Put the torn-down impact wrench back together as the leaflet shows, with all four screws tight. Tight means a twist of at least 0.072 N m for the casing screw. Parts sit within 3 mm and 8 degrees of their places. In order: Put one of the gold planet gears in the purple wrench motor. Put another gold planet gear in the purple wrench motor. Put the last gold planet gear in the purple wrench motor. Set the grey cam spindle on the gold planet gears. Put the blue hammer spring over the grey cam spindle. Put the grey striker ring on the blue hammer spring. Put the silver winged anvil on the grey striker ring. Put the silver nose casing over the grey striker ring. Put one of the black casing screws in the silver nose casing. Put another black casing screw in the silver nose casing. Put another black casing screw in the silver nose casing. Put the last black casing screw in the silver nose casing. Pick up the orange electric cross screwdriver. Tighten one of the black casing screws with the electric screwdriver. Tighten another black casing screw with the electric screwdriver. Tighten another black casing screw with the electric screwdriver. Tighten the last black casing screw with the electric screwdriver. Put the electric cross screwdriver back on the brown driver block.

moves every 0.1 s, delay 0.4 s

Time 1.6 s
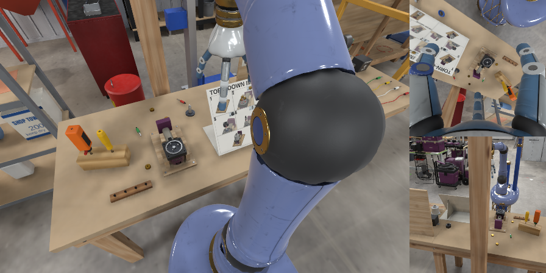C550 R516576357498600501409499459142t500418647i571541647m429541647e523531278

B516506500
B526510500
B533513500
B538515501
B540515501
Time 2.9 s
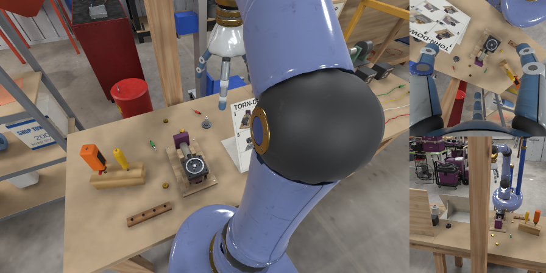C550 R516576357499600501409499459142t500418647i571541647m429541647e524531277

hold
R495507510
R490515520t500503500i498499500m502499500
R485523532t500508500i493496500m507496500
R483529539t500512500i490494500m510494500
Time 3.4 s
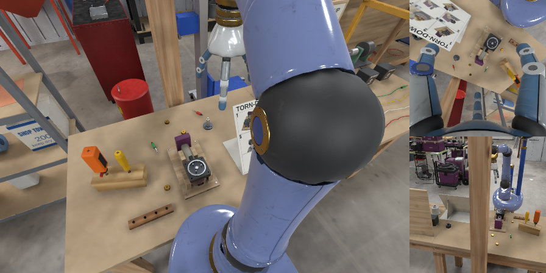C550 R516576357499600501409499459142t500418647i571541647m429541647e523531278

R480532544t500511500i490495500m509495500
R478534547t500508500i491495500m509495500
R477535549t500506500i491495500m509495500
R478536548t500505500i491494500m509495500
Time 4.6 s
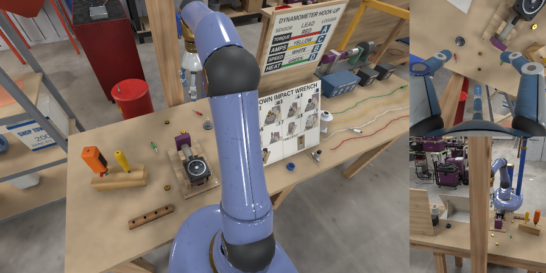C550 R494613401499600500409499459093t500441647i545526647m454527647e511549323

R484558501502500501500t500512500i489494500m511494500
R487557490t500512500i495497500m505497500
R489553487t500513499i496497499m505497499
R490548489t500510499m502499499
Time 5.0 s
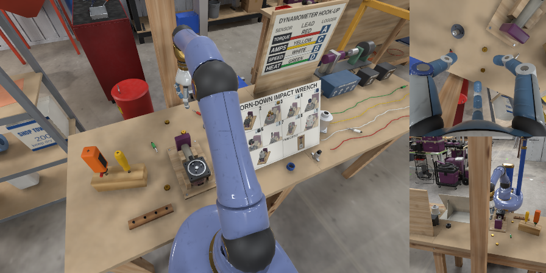C550 R485636412499600500409499458069t500451647i534520647m466520647e505562336

R493539492t500508497i487492495m513492495
R496529494t500501500i499500500m501499500
R498515497t500501500i498499500m501499500
Rt500513496i487493494m513493494
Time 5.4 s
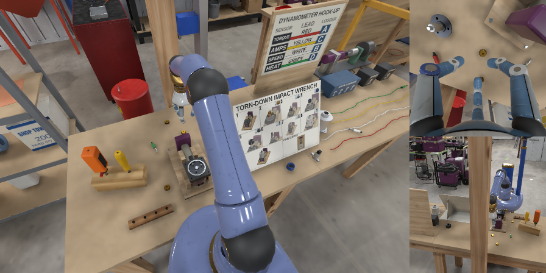C550 R479660410499600501409499458046t500465647i525514647m475515647e501568339

Rt500500501i503502501m497502501
Rt500501500i501500500m501500500
Rt500495503i510506504m490505504
hold
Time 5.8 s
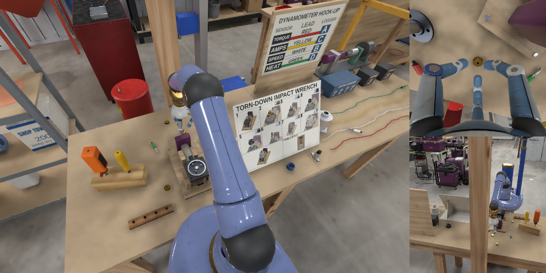C550 R477672408498600501409499458034t500471646i520511645m480511645e499571341

R499503501500494500500
R498509502500484500500
R498515502500482500500
R499518501500490500500
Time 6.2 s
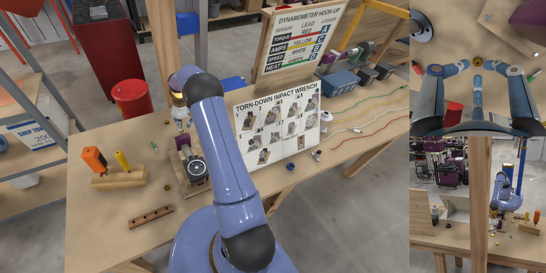C550 R477672408498600501409499458030t500474646i519511645m481511645e499571341

R500515500500497500500
R500509500
R500503500t500505500i496497500m505498500
hold
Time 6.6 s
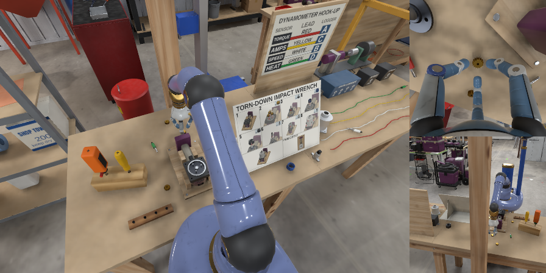C550 R476676409498600501418499443036t500473647i522513647m477513647e500574342

R500500499t500505500i496497500m505498500
Rt500505500i495497500m505497500
Rt500505500i495498500m505497500
Rt500505500i495497500m505497500
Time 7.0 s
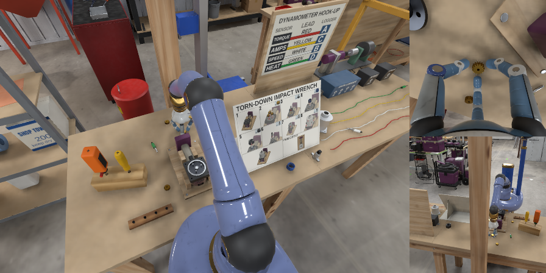C550 R476680409498600501420499441035t500474647i522513647m478513647e500576344

Rt500501499i498499499m501499499
Rt500504498i494496497m505497497
Rt500507496i490494494m510495494
Rt500510496i489493494m512494494
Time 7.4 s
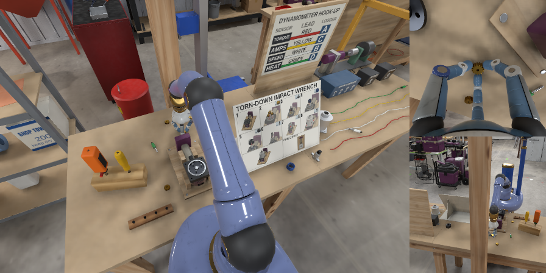C550 R476680409498600501419499441023t500481647i517510647m483510647e500576344

R500498500t500509496
R500495500
R500486501e498493495
R501476501
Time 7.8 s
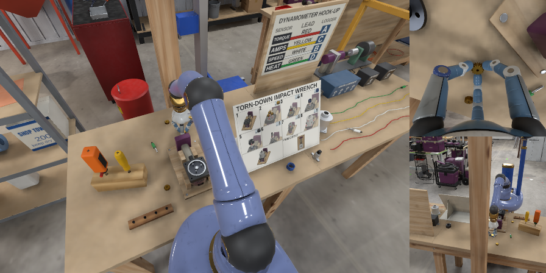C550 R476680409498600501419499441020t500482647i516509647m485509646e500576344

R501476500
R501486500
hold
hold
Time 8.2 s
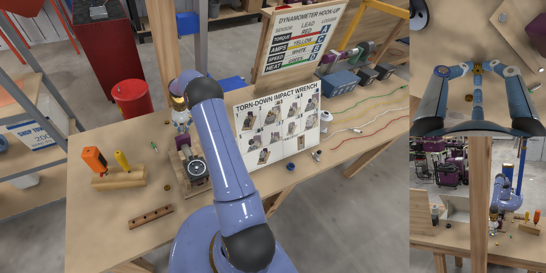C550 R476678409498600501419499441019t500482646i515509646m485509646e499575343

hold
R501487497
R503473494
R505458490
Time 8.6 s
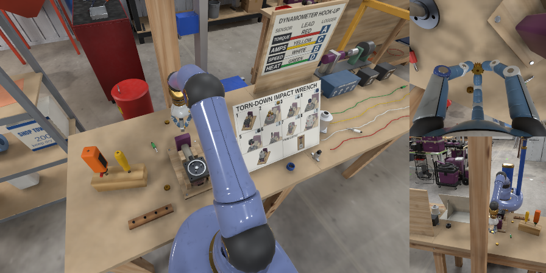C550 R476672409498600501419499441019t500482646i515509646m485509646e500572341

R506449486
R508445480
R510449472
R515468459
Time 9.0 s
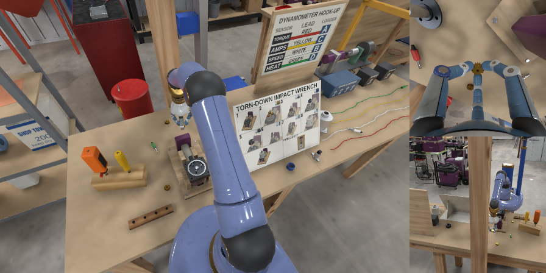C550 R477666408498600501419499441019t500482646i515509646m485509646e501568339

R519487446
R523499439
R524503437
R524506437
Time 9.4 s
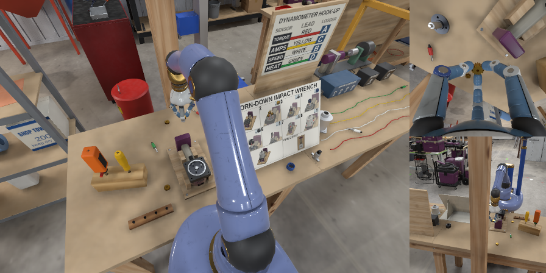C550 R480645400498600502419499441019t500482646i515509646m485509646e505554328

R522508439
R520509445
R517509453
R514508464
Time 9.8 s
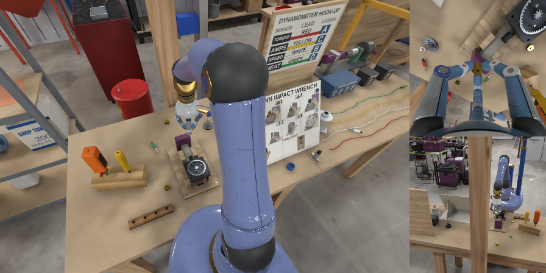C550 R489643376498600502419499441019t500482646i515509646m485509646e512540309

R510508474m510493495
R505510486
R501512495499499500500
R500508499
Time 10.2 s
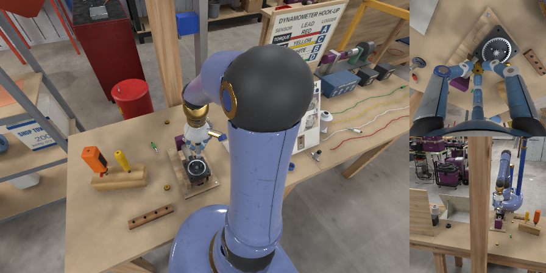C550 R497646354498600502419499441019t500482646i515509646m485509646e517534292

R500503500
hold
hold
hold
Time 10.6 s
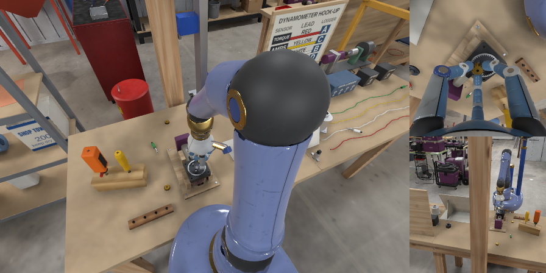C550 R500650346498600501420499440019t500482646i515509646m485509646e518533289

R500500499
R499502498
R499504499
R500505500
R500505500
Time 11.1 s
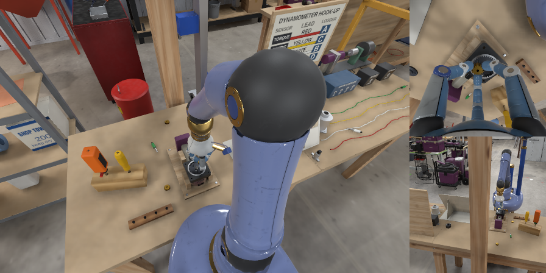C550 R500651346498600501420499440019t500482646i515509646m485509646e518533290

R500505500
R500505500
R500504500
hold
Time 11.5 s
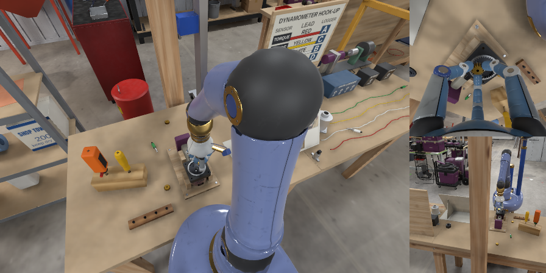C550 R500653346498600501420499440019t500482646i515509646m485509646e518533291

hold
Rt500508497i491495496m509495496
Rt500503498i496498498m504498498
Rt500499500i501500500m499500500
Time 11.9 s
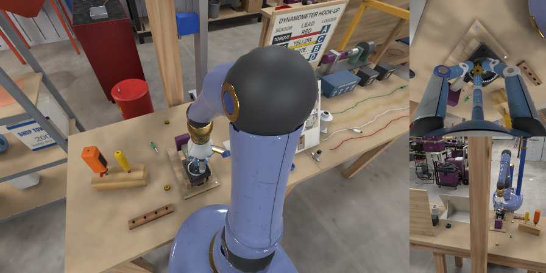C550 R500655346498600501420499440019t500482646i515509646m485508646e517534292

Rt500499500i501500500
Rt500498500i501501500m499501500
Rt500498500i502501500m498501500
Rt500498500
Ri502501500m498501500
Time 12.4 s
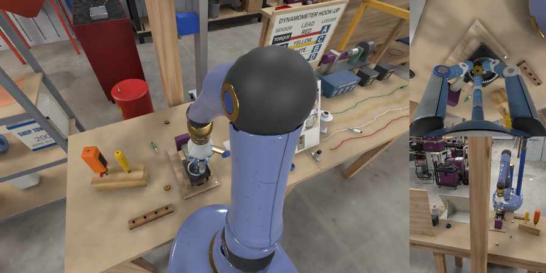C550 R500655346498600501420499440021t500481646i516509646m484509646e517534292

Rt500499500
R500498500t500499500i501501500m499501500
R500495500m499501500
R500487500
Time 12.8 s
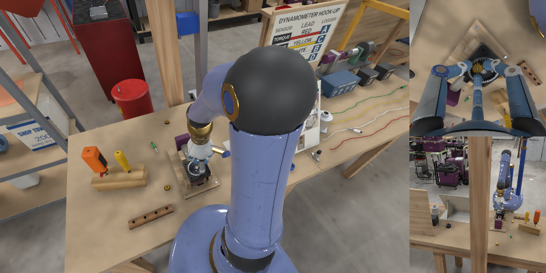C550 R500655346498600501420499440025t500479646i518510647m482510647e517534292

R499478500
R500481500
R500491500
hold
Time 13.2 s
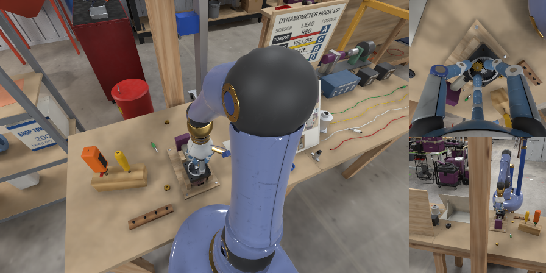C550 R500654346498600501420499440028t500478647i519511647m481511647e517533292

hold
R489497496500504500500
R476494491500508500500t500497500i503501500m498501500
R462492487500515500500t500496500i504502500m497502500
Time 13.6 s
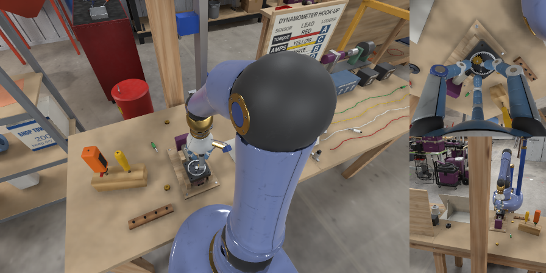C550 R500647346498600501420499440029t500478647i519511647m480511647e519532287

R453493485500521500500m497502500
R448498484500528500500
R449507484500533500500
R461526487500535501500
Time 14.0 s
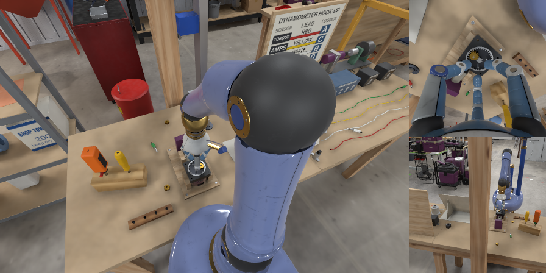C550 R495646344498600501417499445029t500477647i520511647m480511647e518532286

R476544492500533501500
R487550496499527501500
R492546498500519501500
R496538498500512501500
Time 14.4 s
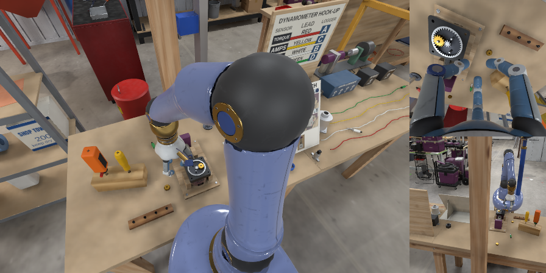C550 R474646336500600502402500480037t500474647i523513647m477513647e513533288

R498528499500506501500
R499516499500503501500
hold
hold
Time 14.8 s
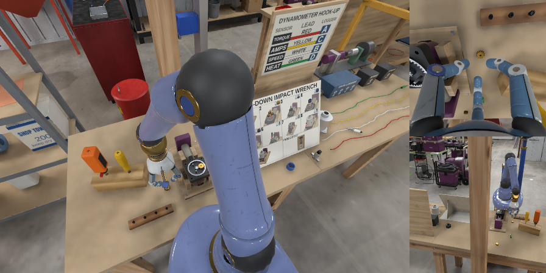C550 R466664333500600502402500519037t500474647i523513647m477513647e502539300

hold
R499507501500502500500
R498515501500504500500
R498518501501505500500
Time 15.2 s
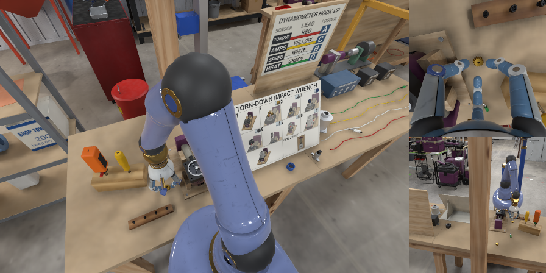C550 R465672332500600501403499525037t500474647i523513647m477513647e498542305

R499517501501504500500
R500511500500503500500
R499506500t500503500i497499500m502499500
Rt500505500i496498500m504497500
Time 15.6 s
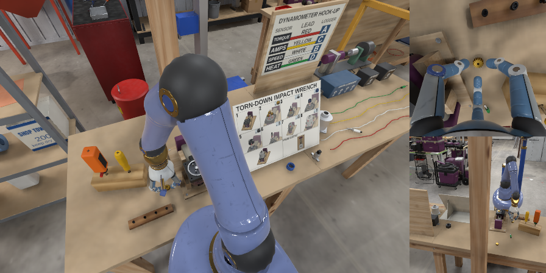C550 R465675333500600501404499528037t500474647i523513647m477513647e496543307

Rt500505500i496498500
Rt500505500i496497500m504497500
Rt500505500i496497500m505498500
Rt500505500i496497500m505498500
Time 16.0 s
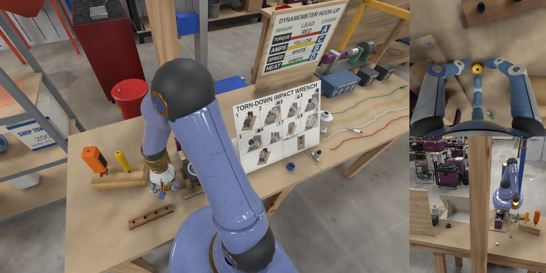C550 R464680333500600502405499532036t500474647i523513647m477513647e492546309

Rt500505500i495498500m505498500
Rt500502499i497499499m502498499
Rt500504497i493496496m506496496
Rt500507496i489494494m511494494
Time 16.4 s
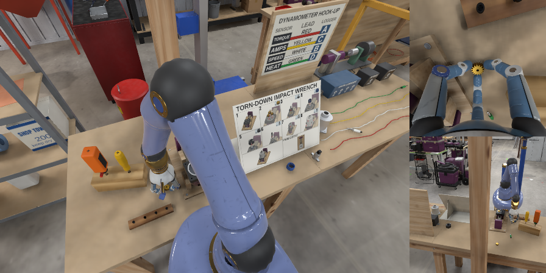C550 R464681333500600502405499532024t500481647i518510647m482510647e492546310

Rt500508496i489493494m512494494
R501496500i490494495m511495495
R501491500
R501482500
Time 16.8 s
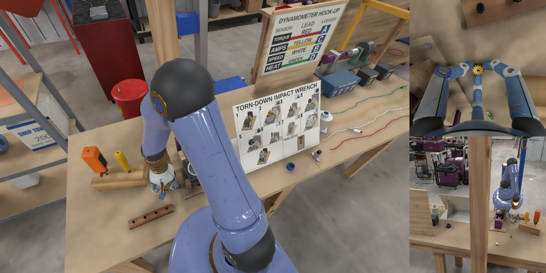C550 R464680333500600502405499532021t500482647i516510647m483509647e492546310

R501475501m510494495
R501481501
R501492500
hold
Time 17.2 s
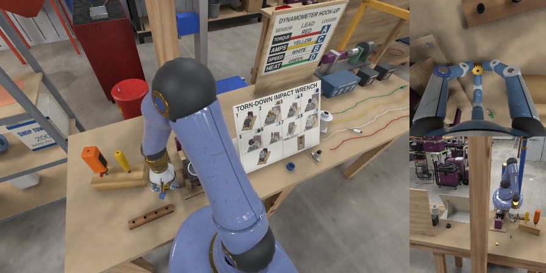C550 R464679333500600502405499532019t500483646i516509646m485509646e493545309

hold
R505489501500495500500
R511476502500488500500
R518463502500478500500
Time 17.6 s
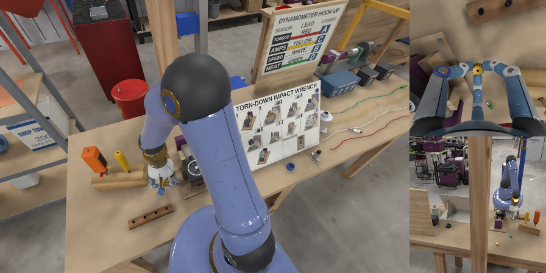C550 R465672333500600502405499532019t500483646i516509646m485509646e497542305

R523456503500470500500
R527456505500463500500
R533461506499460499500i491493495
R539475507499463499500
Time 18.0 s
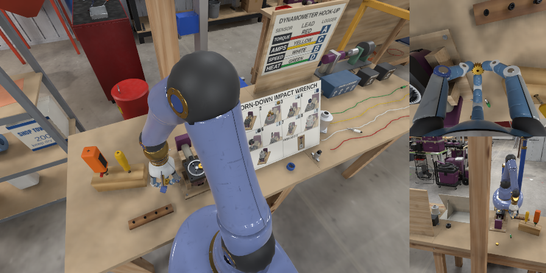C550 R467667333499600502403499525019t500483646i515509646m485509646e502539302

R541490508500469499500
R536500506500477499500
R527506503500485499500
R514510501
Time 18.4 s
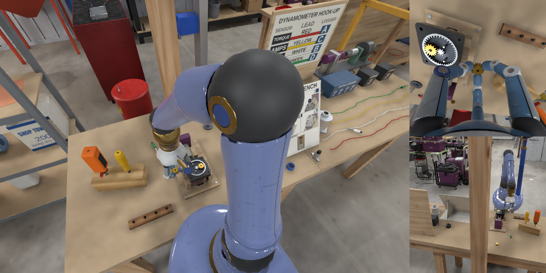C550 R479649336498600502403499475019t500483646i516509646m485509646e514533289

R505512501500498500500
hold
R500502500
hold
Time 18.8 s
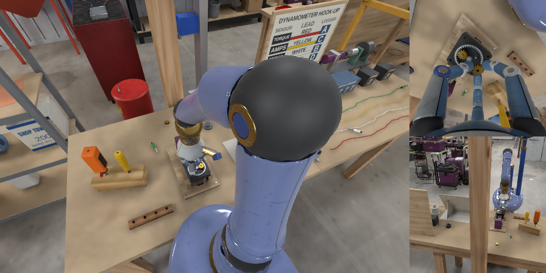C550 R493648340498600501418499443019t500483646i516508646m485509646e518532284

R500500500
hold
hold
R500500500
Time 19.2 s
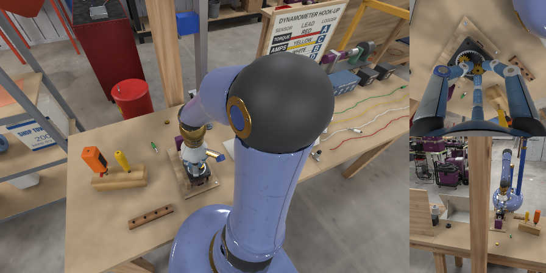C550 R495651340498600501419499442019t500483646i516508646m485509646e518532286

R500501500
R500503500
R500504499
R500505499
R500506500
R500506500m509493495
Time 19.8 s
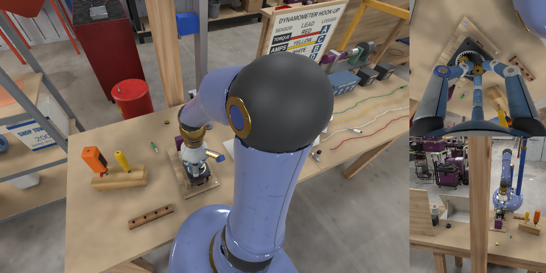C550 R495652340498600501419499442019t500483646i516508646m485509646e518532287

R500500500
hold
hold
hold
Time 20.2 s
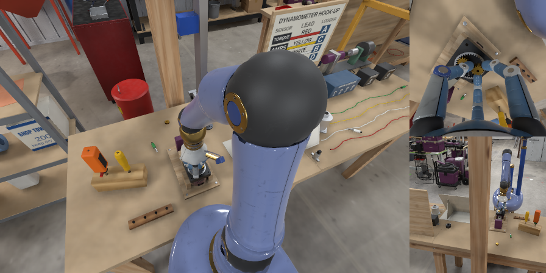C550 R495654340498600501419499442019t500483646i516508646m485509646e518533288

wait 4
R501500499
R501501499
R501501499
R501501500
R500501500
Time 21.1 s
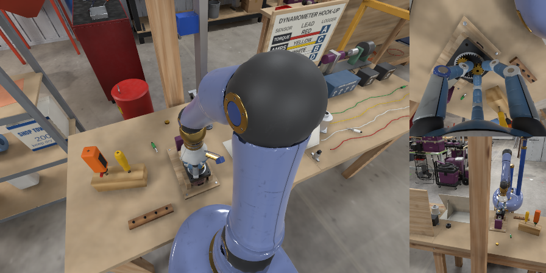C550 R495654340498600501419499442019t500482646i515508646m484508646e518533288

R500502500
R500503500i492493496
R500503500
hold
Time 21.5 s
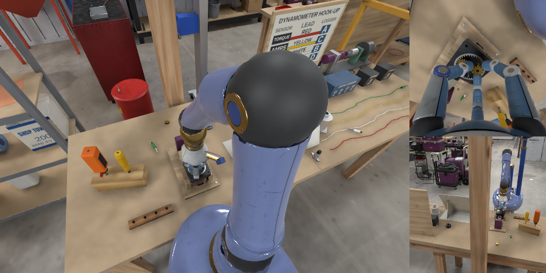C550 R495654340498600501419499442019t500482646i515508646m484508646e518533288

hold
Ri492494496m508495496
Rt500504498i496497498m504498498
Rt500499500i501500500m499500500
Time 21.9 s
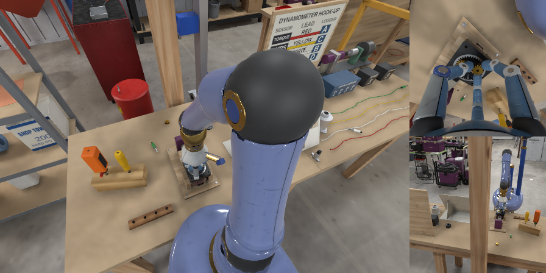C550 R495655340498600501419499442019t500482646i516508646m485508646e517533289

Ri501501500m499500500
Rt500498500i502501500m499501500
Rt500497500i502501500m498501500
hold
hold
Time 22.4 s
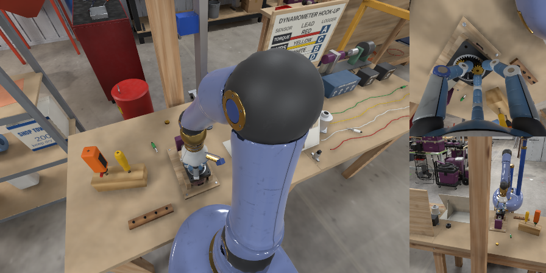C550 R495655340498600501419499442021t500481646i517508646m484509646e517533289

Rt500497501
R500498501t500497501
R500495501t500496501
R501486500
